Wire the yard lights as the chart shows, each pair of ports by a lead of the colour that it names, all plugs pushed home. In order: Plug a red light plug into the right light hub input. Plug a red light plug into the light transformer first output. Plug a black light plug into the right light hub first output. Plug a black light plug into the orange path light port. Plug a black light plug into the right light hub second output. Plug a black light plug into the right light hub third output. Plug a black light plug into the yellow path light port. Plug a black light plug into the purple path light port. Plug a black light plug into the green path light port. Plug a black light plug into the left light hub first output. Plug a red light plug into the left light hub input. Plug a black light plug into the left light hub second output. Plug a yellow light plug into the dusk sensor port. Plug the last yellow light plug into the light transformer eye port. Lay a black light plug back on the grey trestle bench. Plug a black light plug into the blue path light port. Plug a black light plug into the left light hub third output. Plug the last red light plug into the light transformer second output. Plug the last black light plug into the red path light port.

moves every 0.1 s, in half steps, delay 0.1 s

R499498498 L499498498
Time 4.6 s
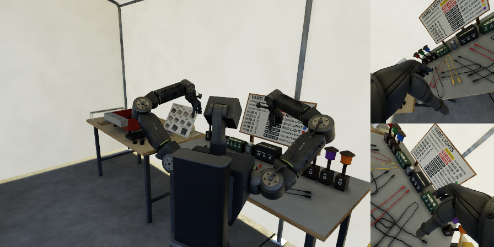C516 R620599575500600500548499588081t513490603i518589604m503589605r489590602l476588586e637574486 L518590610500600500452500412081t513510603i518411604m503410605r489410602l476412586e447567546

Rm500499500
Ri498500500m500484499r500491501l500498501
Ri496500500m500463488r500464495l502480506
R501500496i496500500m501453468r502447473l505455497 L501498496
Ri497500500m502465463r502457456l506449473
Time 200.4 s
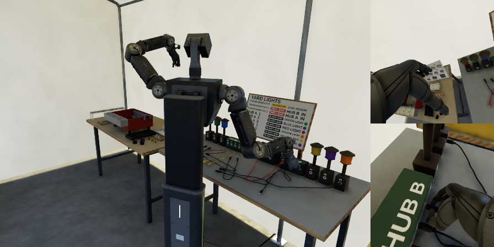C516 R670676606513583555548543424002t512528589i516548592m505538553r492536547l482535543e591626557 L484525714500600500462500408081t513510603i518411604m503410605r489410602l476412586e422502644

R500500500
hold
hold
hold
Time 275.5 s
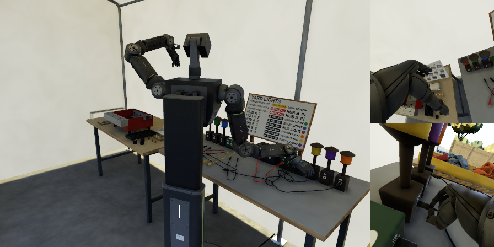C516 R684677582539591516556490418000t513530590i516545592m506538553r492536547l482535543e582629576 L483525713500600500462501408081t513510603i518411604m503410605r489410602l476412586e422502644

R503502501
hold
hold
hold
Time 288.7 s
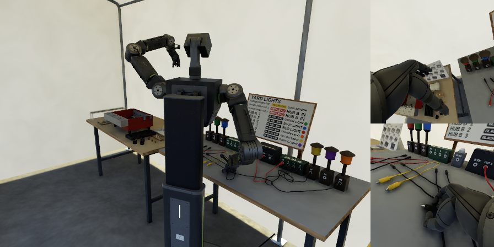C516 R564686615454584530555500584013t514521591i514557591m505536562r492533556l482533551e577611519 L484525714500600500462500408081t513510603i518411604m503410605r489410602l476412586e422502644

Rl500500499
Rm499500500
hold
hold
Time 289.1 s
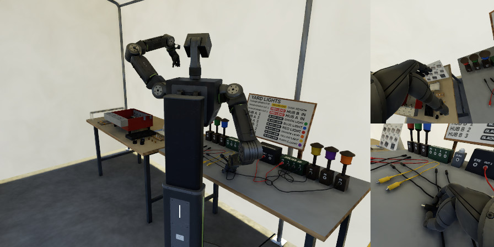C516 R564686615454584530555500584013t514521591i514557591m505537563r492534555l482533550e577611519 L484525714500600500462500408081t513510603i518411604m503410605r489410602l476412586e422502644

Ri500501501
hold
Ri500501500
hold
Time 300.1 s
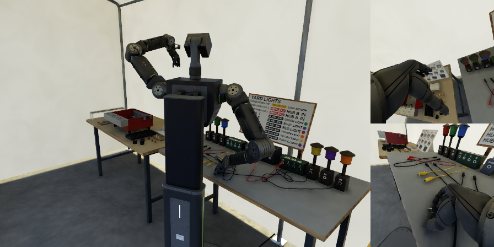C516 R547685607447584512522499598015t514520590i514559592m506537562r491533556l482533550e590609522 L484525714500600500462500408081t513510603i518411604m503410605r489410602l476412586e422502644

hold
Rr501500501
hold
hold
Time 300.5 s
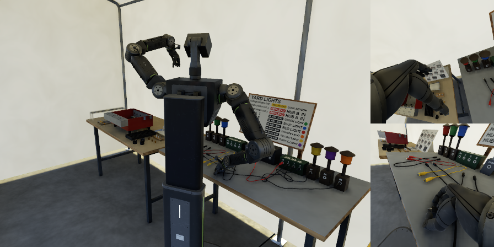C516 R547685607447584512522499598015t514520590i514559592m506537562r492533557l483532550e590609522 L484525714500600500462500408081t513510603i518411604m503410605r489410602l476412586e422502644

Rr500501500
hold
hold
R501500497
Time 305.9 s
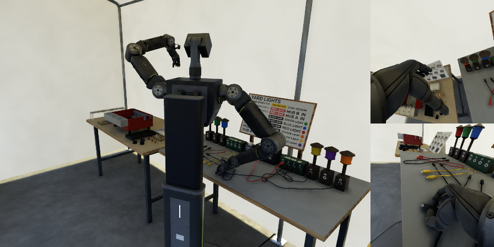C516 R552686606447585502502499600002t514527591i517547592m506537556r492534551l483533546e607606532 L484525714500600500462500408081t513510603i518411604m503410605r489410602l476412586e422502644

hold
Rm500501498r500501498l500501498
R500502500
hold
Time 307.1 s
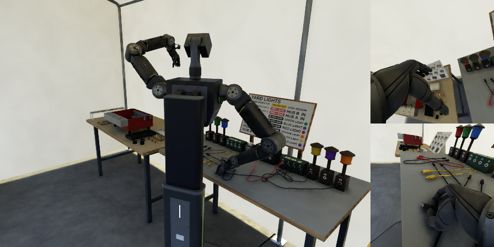C516 R552687606447585502502499600003t515527590i517547592m506538553r492536547l482535543e608606532 L484525714500600500462500408081t513510603i518411604m503410605r489410602l476412586e422502644

Re472506479
Re462508474
Re455510470
Re445512467
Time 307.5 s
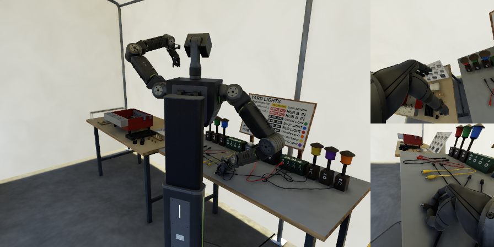C516 R552687606447584502502499600003t515527590i517547592m506538553r492536547l482535543e604607530 L484525714500600500462500408081t513510603i518411604m503410605r489410602l476412586e422502644

Re430514463
Re413516463
Re392518463
R499494498e409514472
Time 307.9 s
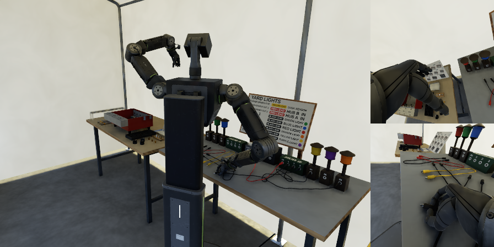C516 R552687606446584502502499600003t515527590i517547592m506538553r492536547l482535543e589610522 L484525714500600500462500408081t513510603i518411604m503410605r489410602l476412586e422502644

R499486498e448504481
R500474500e481494487
R501460502
R514454491500508500500
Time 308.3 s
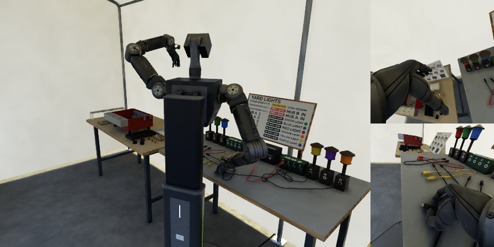C516 R552684606447585502502499600003t515527590i517547592m506538553r492536547l482535543e582610520 L484525714500600500462500408081t513510603i518411604m503410605r489410602l476412586e422502644

R528452476500516500500
R544460461499526498500
R553468454499530498500
R556478451500532500500
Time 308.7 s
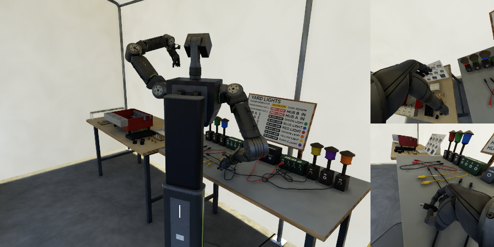C516 R556677603447585506510499599003t515527590i517547592m506538553r492536547l482535543e581604514 L484525714500600500462500408081t513510603i518411604m503410605r489410602l476412586e422502644

R558482450500532500500
R558486450500532500500
R560490450500534500500
R558494450498532501500e493454473
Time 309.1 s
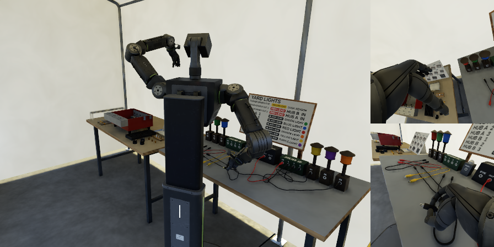C516 R566673595450585516529499596002t514527590i517547592m506538553r492536547l482535543e582593506 L484525714500600500462500408081t513510603i518411604m503410605r489410602l476412586e422502644

R555496455497530499500e400486475
R552494458499530498500e326512488
R551490455502530499500e312520503
R553488450502532499500e356512514
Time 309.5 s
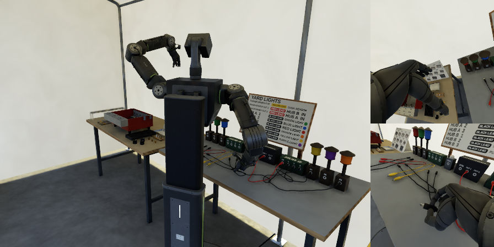C516 R576672588453585524546500589002t514527590i517546592m506538553r492536547l482535543e570589501 L485525714500600500462500408081t513510603i518411604m503410605r489410602l476412586e422502644

R559492448500532500500e406506515
R563498448500532500500e441502512
R564500450500532500500e461502510
R563498453500532500500e473500507
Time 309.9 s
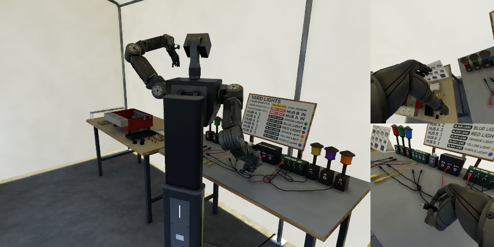C516 R586670580459585533562500578002t514527590i517546592m506538553r492536547l482535543e550591504 L484525714500600500462500408081t513510603i518411604m503410605r489410602l476412586e422502644

R561496455499534498500
R560496458499534498500
R558498459499534498500
R559502460500532500500
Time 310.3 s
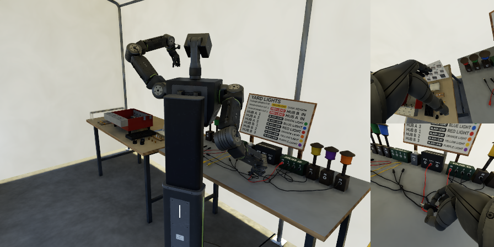C516 R597669572466585541577499564002t514527590i517546592m506538553r492536547l482535543e546591504 L484525714500600500462500408081t513510603i518411604m503410605r489410602l476412586e422502644

R560504464500532500500
R561504466500534500500
R560502471499534498500
R562500472499532498500
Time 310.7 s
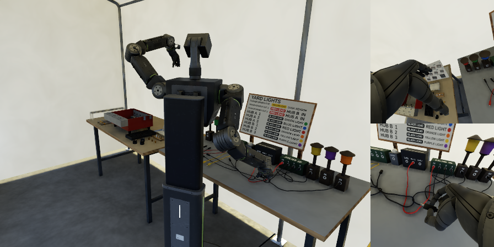C516 R608670566475585547588500548002t514527590i517546592m506538553r492536547l482535543e546592505 L484525714500600500462500408081t513510603i518411604m503410605r489410602l476412586e422502644

R564500476499532498500
R564502478499532498500
R564502482499534498500
R562500485501534497500
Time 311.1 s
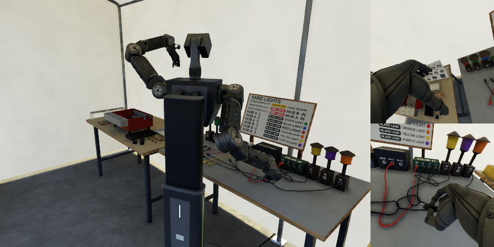C516 R621670561486585551596499528002t514527590i517546592m506538553r492536547l482535543e550594505 L484525714500600500462500408081t513510603i518411604m503410605r489410602l476412586e422502644

R563498486501534497500
R563498486501532496500
R564498490499532496500
R563498493499532496500
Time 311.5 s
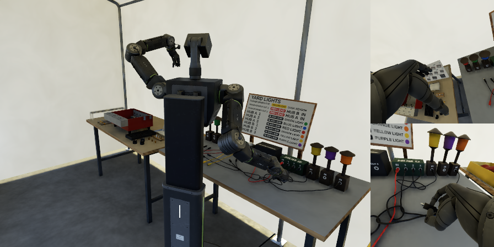C516 R631670559496585553599498510002t514527590i517546592m506538553r492536547l482535543e552596507 L484525714500600500462500408081t513510603i518411604m503410605r489410602l476412586e422502644

R563500493499534498500
R561500493499534496500
R563500495499534496500
R562500497497534497500e508560567
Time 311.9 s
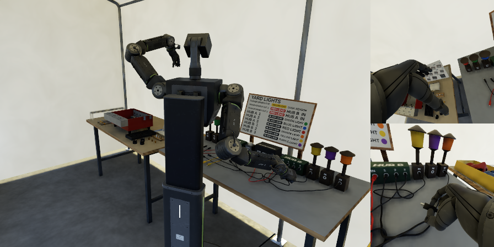C516 R644669558510585553599496489002t515527590i517546592m506538553r492536547l482535543e549611520 L484525714500600500462500408081t513510603i518411604m503410605r489410602l476412586e422502644

R563502499497534499500e517552562
R561502500497534499500e522546558
R558502498499532496500e524544562
R556504497499532496500e522544569
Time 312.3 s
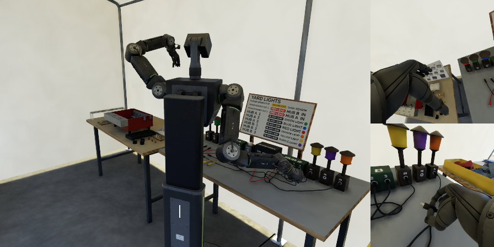C516 R655670558521585549595495469002t515527590i517546592m506538553r492536547l482535543e553619529 L484525714500600500462500408081t513510603i518411604m503410605r489410602l476412586e422502644

R552504500497532497500e524542570
R551504501495534497500e527538573
R550504499494534495500
R549506497494534495500
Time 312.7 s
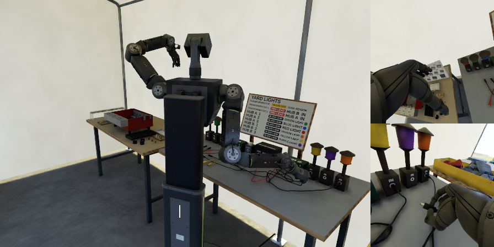C516 R663670558530585544588493453002t515527590i517546592m506538553r492536547l482535543e557624538 L484525714500600500462500408081t513510603i518411604m503410605r489410602l476412586e422502644

R549508497495532497500
R551510501495532497500
R551510503493532498500
R555510508493534498500
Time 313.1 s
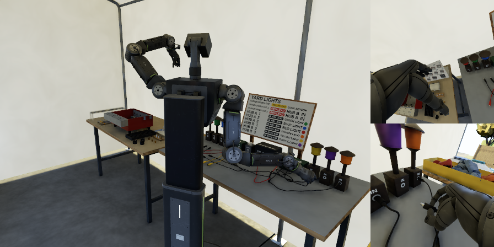C516 R673671557539585535577490437002t515528590i517546592m506538553r492536547l482535543e563629552 L484525714500600500462500408081t513510603i518411604m503410605r489410602l476412586e421502644

R561512512493534498500
R565512519494532500500
R567516527494526500500
R567514531494520500500t501511495i501489493
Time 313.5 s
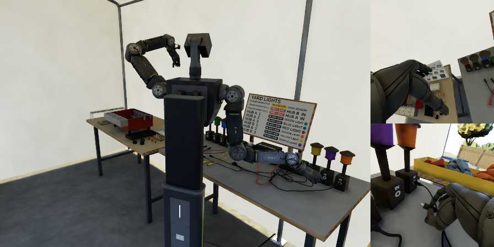C516 R683674559546585524563487424001t515528590i517546592m506538553r492536547l482535543e574631570 L484525714500600500462500408081t513510603i518411604m503410605r489410602l476412586e421502644

R559514534
R546510532498506501500
R531508526
R520504517
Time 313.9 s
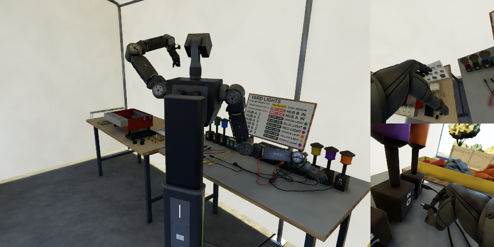C516 R694676564548586517556485419002t514528590i516546592m506538553r492536547l482535543e586627581 L485525714500600500462500408081t513510603i518411604m503410605r489410602l476412586e421502644

hold
hold
hold
hold
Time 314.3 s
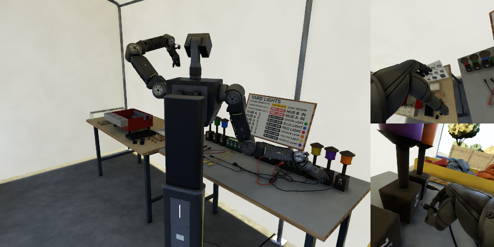C516 R696677566548586517556485418002t514527590i516546592m506538553r492536547l482535543e589626582 L484525714500600500462500408081t513510603i518411604m503410605r489410602l476412586e421502644

hold
hold
R500498500500498500500
R500496500498496501500
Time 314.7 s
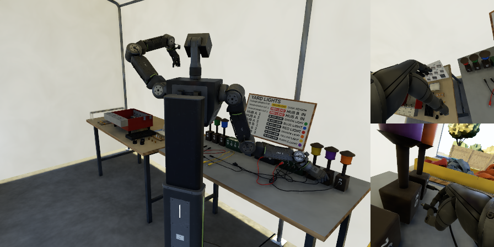C516 R696677566548586517556485418002t514527590i516546592m506538553r492536547l482535543e589626582 L484525714500600500462500408081t513510603i518411604m503410605r489410602l476412586e421502644

R500494500497494503500
R500494500497494503500
Rt500511495
hold
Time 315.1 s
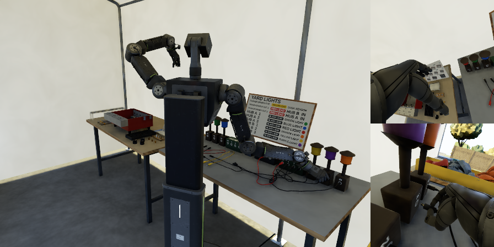C516 R696676567546587517558485420002t514527590i516546592m506538553r492536547l482535543e589626582 L484525714500600500462500408081t513510603i518411604m503410605r489410602l476412586e421502644

R500498500
hold
hold
hold
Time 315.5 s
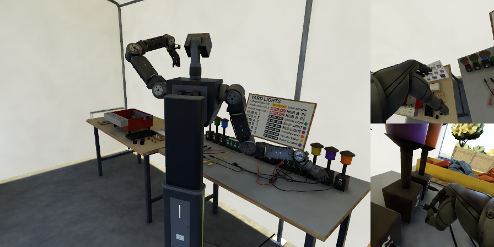C516 R696676567546587517559484421002t514527591i516546592m506538553r492536547l482535543e589626581 L484525714500600500462500408081t513510603i518411604m503410605r489410602l476412586e421502644

R501498502
R504498505
R506498506
R508498506
R506498505
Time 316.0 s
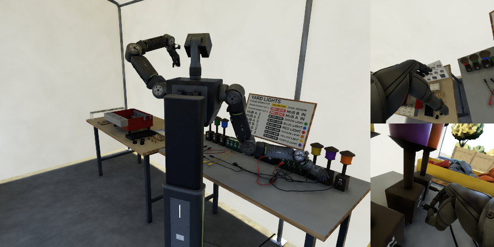C516 R697676568546587517559484421002t514527591i516546592m506538553r492536547l482535543e590626582 L484525714500600500462500408081t513510603i518411604m503410605r489410602l476412586e421502644

R504498505
R503498503
R503500503
R503500503
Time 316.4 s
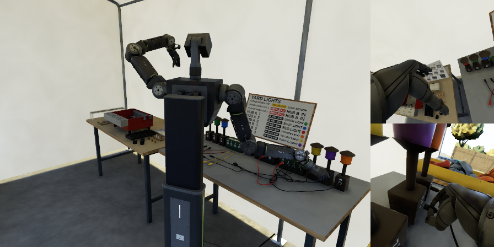C516 R698676569546587517559484421002t514527591i516546592m506538553r492536547l482535543e591625583 L484525714500600500462500408081t513510603i518411604m503410605r489410602l476412586e421502644

R506500505
hold
R508498504
hold
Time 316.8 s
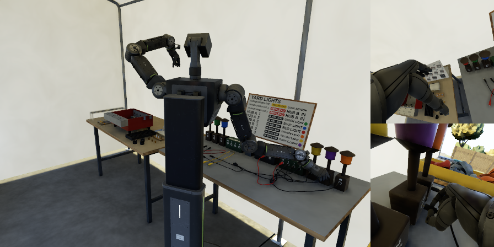C516 R699676569546587517559484421002t513527591i516546592m506538553r492536547l482535543e591625583 L484525714500600500462500408081t513510603i518411604m503410605r489410602l476412586e421502644

R508498504
hold
R508500504
hold
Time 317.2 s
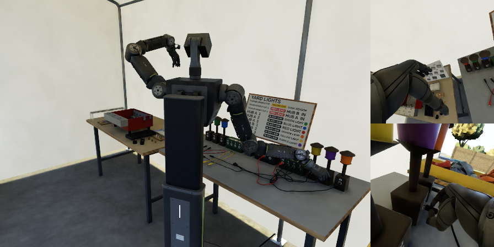C516 R699676570546587517559484421002t511527591i516546592m506538553r492536547l482535543e592625583 L484525714500600500462500408081t513510603i518411604m503410605r489410602l476412586e422502644

R499500498
hold
hold
hold
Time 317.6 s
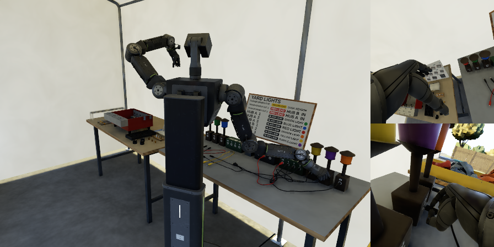C516 R699676570546587517559484421002t511527591i516546592m506538553r492536547l482535543e592625583 L485525714500600500462500408081t513510603i518411604m503410605r489410602l476412586e421502644

hold
hold
Rt502507496i501493496
R500502500t500501499i500499499
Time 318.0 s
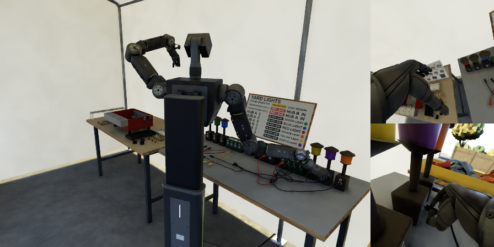C516 R699676570546587517559484421002t511527591i516546592m506538553r492536547l482535543e592625583 L484525714500600500462500408081t513510603i518411604m503410605r489410602l476412586e421502644

Rt500499500i500501500
Rt500498500i500502500
Rt500497500i500503500
R499500498t500497500
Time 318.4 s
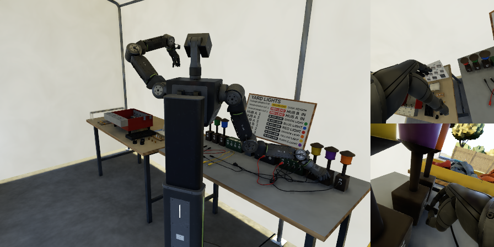C516 R699676570546587517559484421004t511526590i516547591m506538553r492536547l482535543e592625583 L484525714500600500462500408081t513510603i518411604m503410605r489410602l476412586e421502644

Rt500494500i498509500m500499503r500500501l500499502
Rt502496500i499509500m500499506r500499503l500499503
Rt502499500i499507500m500499506l501498503
Rt502501500m500500505r500498505l501499504
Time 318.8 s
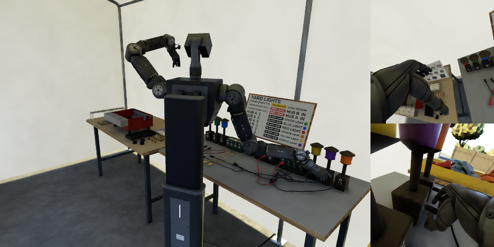C516 R699676570546587517559484421013t512520590i514556591m506536557r492535549l482534545e592625583 L485525714500600500462500408081t513510603i518411604m503410605r489410602l476412586e421502644

Rm499500504r500500503l500500503
Rr500500503l500500503
R499500496r500500502
R494500494m500500501
R490502488r500500501l500500501
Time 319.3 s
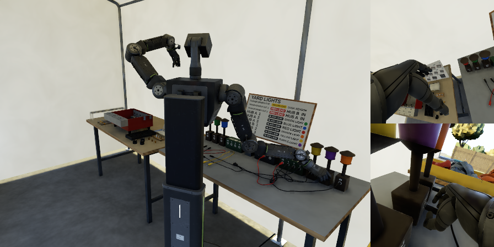C516 R699676570546587517559484421013t514521590i514557591m505536562r492534554l482533549e592625583 L484525714500600500462500408081t513510603i518411604m503410605r489410602l476412586e421502644

R484504484r500500501
R484504482
R486504483
R490504488
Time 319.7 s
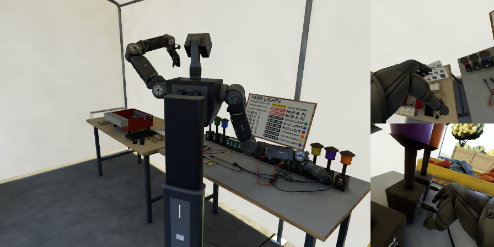C516 R697677568546587517559484421013t514521590i514558591m505536562r492534555l482533550e590626582 L484525714500600500462500408081t513510603i518411604m503410605r489410602l476412586e421502644

hold
hold
R499500498
hold
hold
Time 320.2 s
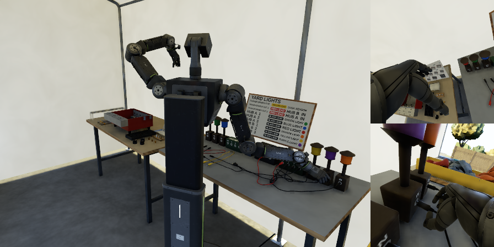C516 R696677566546587517559484421013t514521590i514558591m505536562r492534555l482533550e589626581 L484525714500600500462500408081t513510603i518411604m503410605r489410602l476412586e421502644

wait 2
R497500497t501504500i500496500
R494502495t501505500i501495500
Ri501495500
Rt500499500i500495500
Rt500497500i500495500
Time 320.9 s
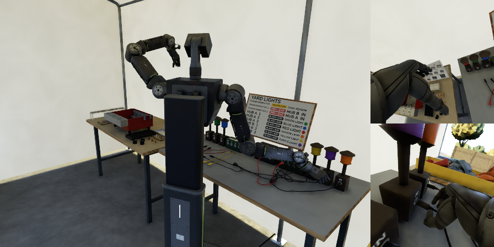C516 R696678566546587517559484421007t515525591i515553592m505536562r492534555l482533550e588627581 L484525714500600500462500408081t513510603i518411604m503410605r489410602l476412586e421502644

Ri501495500
Ri501495500
Ri501495500
Ri500495500
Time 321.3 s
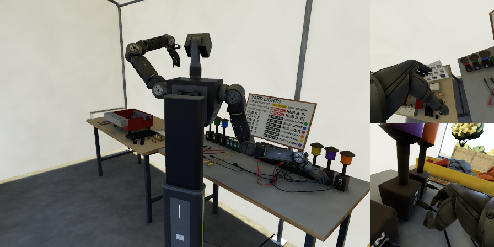C516 R696678566546587517559484421007t514523591i516548592m505536562r492534555l482533550e588627581 L484525714500600500462500408081t513510603i518411604m503410605r489410602l476412586e421502644

Rt500502499i500499499
Rt500506498i500496497m500500498r500500499l500500499
Rt500505500i500498500m500501500r500499501l501500500
Rt500501501i500500501
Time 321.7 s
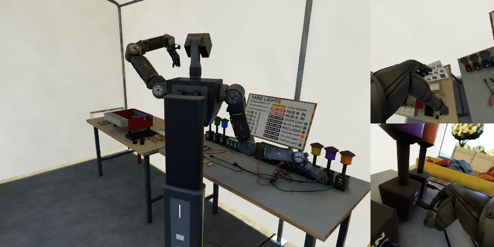C516 R696678566546587517559484421003t515525590i516544591m505536562r492534555l482533550e588627581 L484525714500600500462500408081t513510603i518411604m503410605r489410602l476412586e421502644

R500498500t500503499i500497499r499500500
R503498501t501508497i502493496m500500497r500500498l500500498
R505498503t501510495i502491494m500500497
R506498506t501510496i502491494r500500497
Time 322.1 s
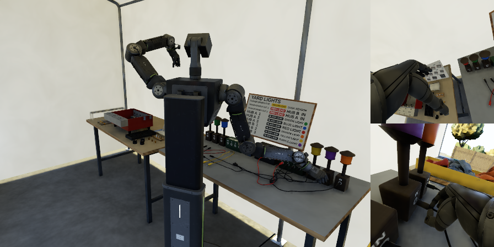C516 R696678566546587517559484421000t514527590i516543591m505537561r491534555l483533549e588627581 L484525714500600500462500408081t513510603i518411604m503410605r489410602l476412586e421502644

R509498508m500500497l500500498
R509498510r500500498
R509498510r500500498l501500498
R511498509m500500498r500500498l501501498
